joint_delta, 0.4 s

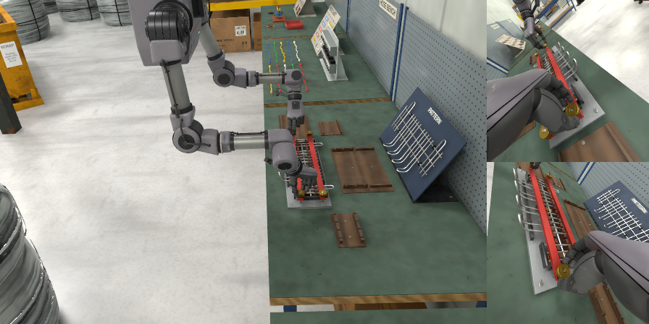R joints -2 4 92 32 -66 -55, 426 -214 70, 0 -1 -100, 66 75 -1, 29, tips 15 24 124, 22 69 126, 5 68 125, -12 43 56, -28 40 51. L joints 11 10 77 47 -91 -94, 418 250 70, 0 1 -100, 2 100 1, 30, tips 16 -23 124, 22 -68 125, 5 -67 125, -12 -43 56, -28 -40 51. Torso joints 709. Base. Camera 341 -1437 955, -8 85 -52, 100 5 -7

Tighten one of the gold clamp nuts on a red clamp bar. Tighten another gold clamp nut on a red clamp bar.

R636521349597256106507t500496500i500504499m500505500r500498509l500498507 L360492653422755897507t499502500i500496500m500495500r500502509l500502508
